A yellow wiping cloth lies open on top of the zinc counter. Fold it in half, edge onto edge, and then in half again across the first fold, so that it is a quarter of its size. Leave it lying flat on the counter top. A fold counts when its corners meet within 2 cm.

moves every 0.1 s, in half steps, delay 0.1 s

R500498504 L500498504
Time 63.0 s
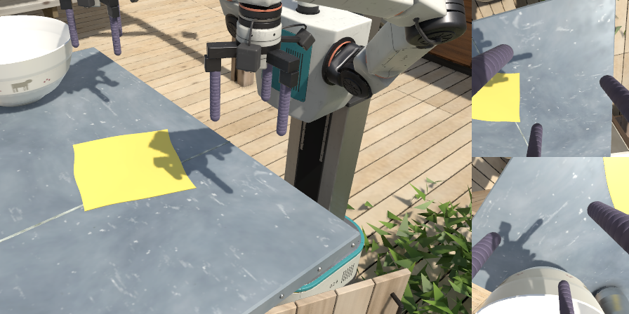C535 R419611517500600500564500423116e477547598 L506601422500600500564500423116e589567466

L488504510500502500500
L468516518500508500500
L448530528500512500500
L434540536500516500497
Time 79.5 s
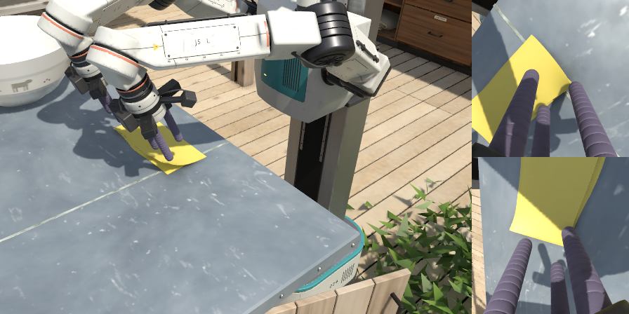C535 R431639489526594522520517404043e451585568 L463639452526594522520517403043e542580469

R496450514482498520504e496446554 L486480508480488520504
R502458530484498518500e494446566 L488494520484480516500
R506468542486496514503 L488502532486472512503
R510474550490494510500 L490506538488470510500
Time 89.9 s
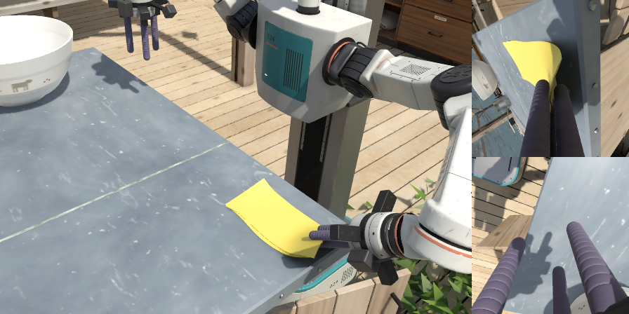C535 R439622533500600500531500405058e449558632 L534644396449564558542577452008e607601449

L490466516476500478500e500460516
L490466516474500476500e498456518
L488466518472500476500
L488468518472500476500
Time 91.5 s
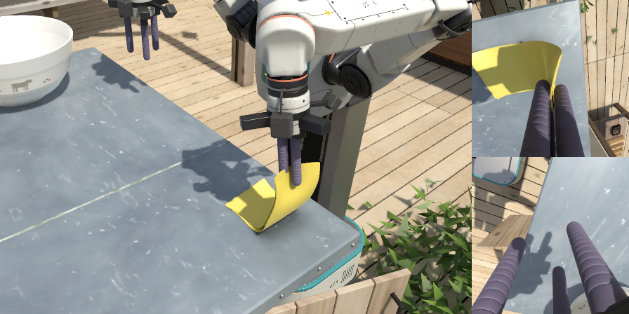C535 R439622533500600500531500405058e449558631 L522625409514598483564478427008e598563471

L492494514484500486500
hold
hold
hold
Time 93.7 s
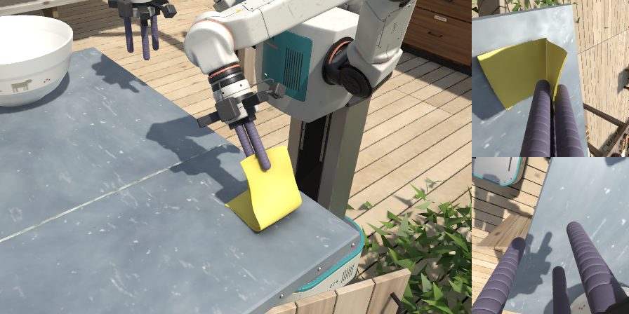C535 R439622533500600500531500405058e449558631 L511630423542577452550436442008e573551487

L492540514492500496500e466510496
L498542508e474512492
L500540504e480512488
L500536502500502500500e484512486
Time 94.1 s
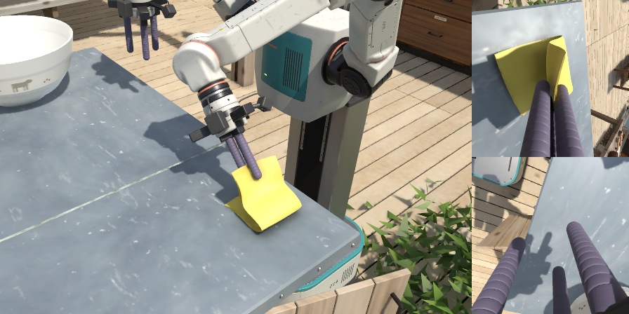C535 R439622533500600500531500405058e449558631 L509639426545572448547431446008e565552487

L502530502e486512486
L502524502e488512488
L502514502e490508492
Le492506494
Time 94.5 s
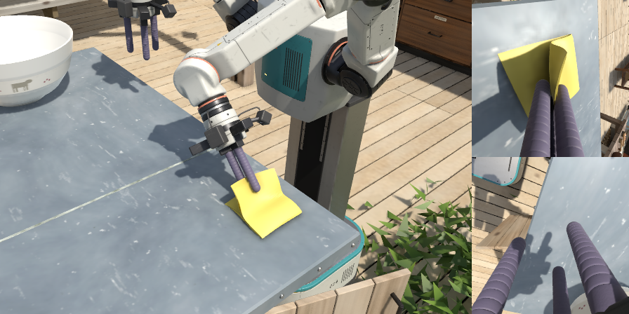C535 R439622533500600500531500405058e449558632 L508647426545572447547431445008e563555485

hold
hold
hold
L502498500
L502498498
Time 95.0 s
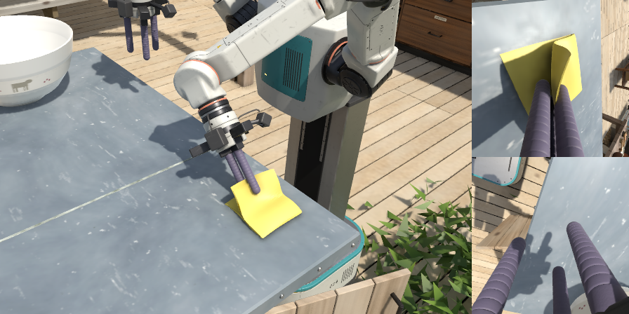C535 R439622533500600500531500405058e449558632 L509648426545572447547431445008e563554485

hold
hold
hold
L502498504500498500512
L500496506500498498527
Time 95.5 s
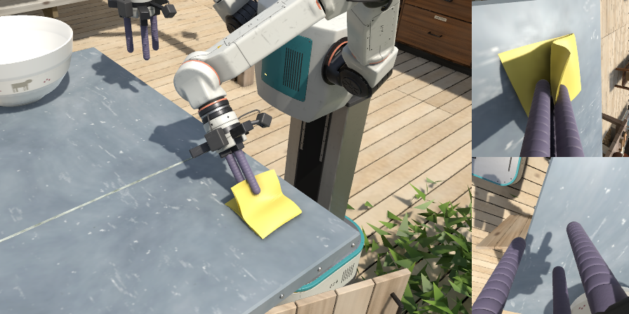C535 R439622533500600500531500405058e449558631 L509647426545572447547431445008e563555485

L496490508
L492484512498500500525
L484476522
L478468530500500500505
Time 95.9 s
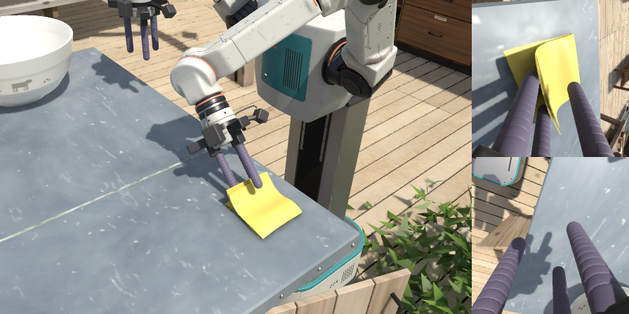C535 R439622533500600500531500405058e449558631 L507645428546572447547430446040e562554487

L474462532504500504500e492494514
L474458532508500506513e504496508
L478448532512500510500e514492508
L482438532516500514514e524490506
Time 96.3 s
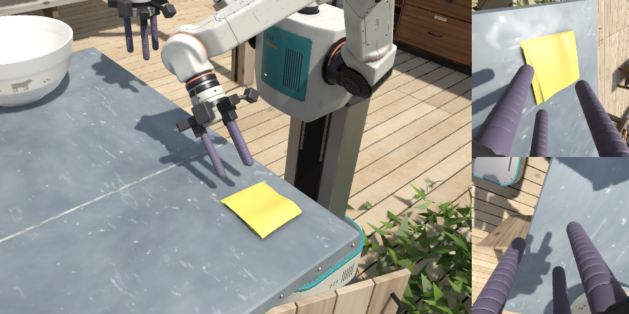C535 R439622533500600500531500405058e449558632 L500635436542576451550435442058e562551492

L490438532518500516500e534490502
L498442532520500516514e538492498
L502444530520500518500e540494496
L508450526520498518513e542496494
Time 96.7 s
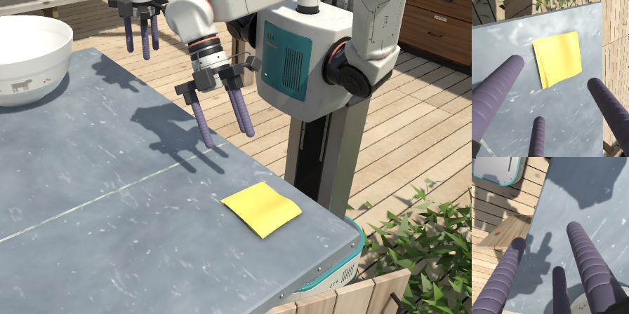C535 R439622533500600500531500405058e449558632 L499622442532587463557451434087e572548492

L512454524520498516500e540500492
L512460520518500514500
L508476512510500508500
hold
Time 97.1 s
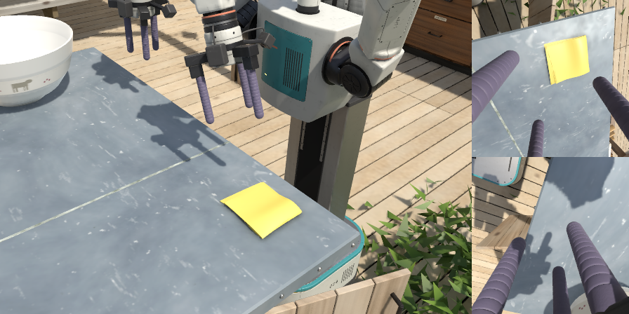C535 R439622533500600500531500405058e449558631 L501614446522594474562466429100e581548492

hold
hold
hold
hold
hold
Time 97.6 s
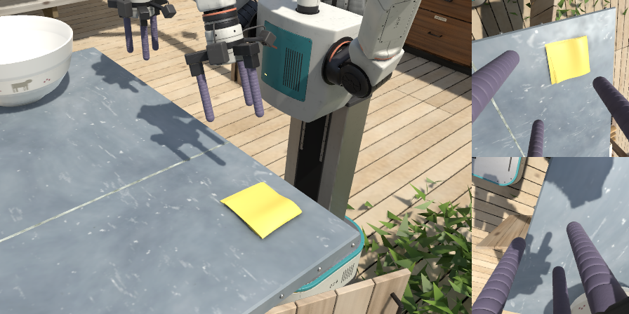C535 R439622533500600500531500405058e449558631 L501614446523594474562465429100e581548492

hold
hold
hold
hold
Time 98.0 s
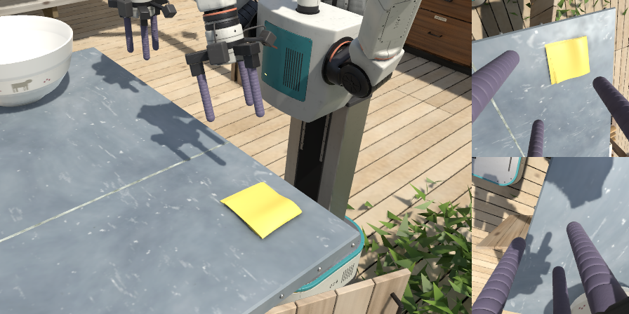C535 R439622533500600500531500405058e449558631 L501614446523594474562465429100e581548492

hold
hold
hold
hold
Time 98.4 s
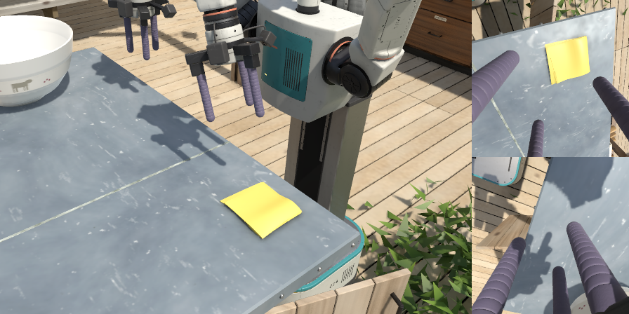C535 R439622533500600500531500405058e449558631 L501614446523594474562465429100e581548492

done
